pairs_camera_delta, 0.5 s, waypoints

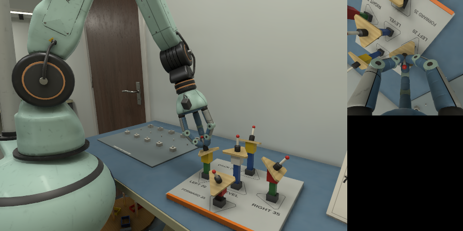R 84 75 645, 30 95 1, -71 22 67, 4, tips 0 -11 147, 8 5 147, -8 5 147. Base. Camera 348, -4 -97 -23

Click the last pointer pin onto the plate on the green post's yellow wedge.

position x=+0 y=+1 z=+0 grip=+30 thumb thumb_x=+0 thumb_y=-16 thumb_z=+0 index index_x=+14 index_y=+7 index_z=-1 middle middle_x=-13 middle_y=+8 middle_z=-1
